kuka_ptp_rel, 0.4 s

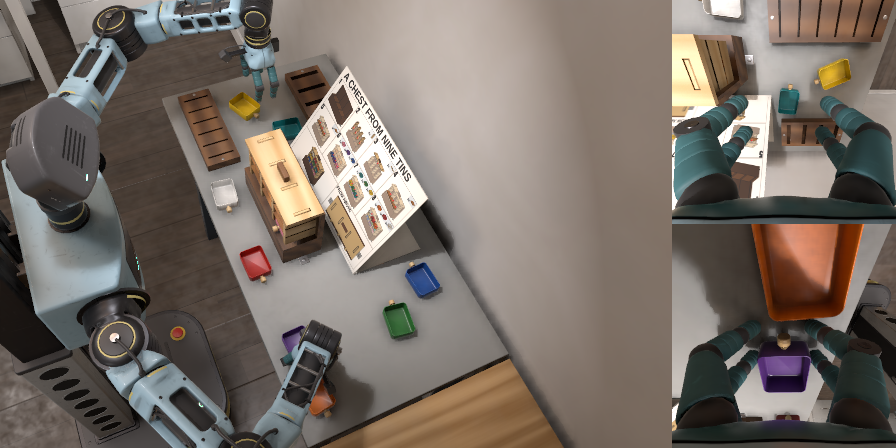R joints 95 72 -119 116 87 -62 -141, 396 -280 21, -1 14 -99, -100 -5 0, 42, tips 19 -30 131, 19 28 131, -19 35 132, -19 -35 131. L joints 98 56 -83 82 93 -104 -64, 522 345 247, 0 0 -100, 0 100 0, 70, tips 19 43 131, 19 -43 131, -19 -43 131, -19 44 131. Torso joints 656. Base. Camera 180 -645 1352, 27 43 -86, 91 -41 8

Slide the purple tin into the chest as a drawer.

R: PTP_REL {A1 2.34, A2 1.66, A3 2.04, A4 1.76, A5 1.85, A6 -3.89, A7 -0.16}
R: GRIP(45.0)
R: SET_middle({middle_x 0.0, middle_y -2.9, middle_z -0.6})
R: SET_ring({ring_x 0.0, ring_y 4.2, ring_z -0.8})
L: GRIP(70.6)
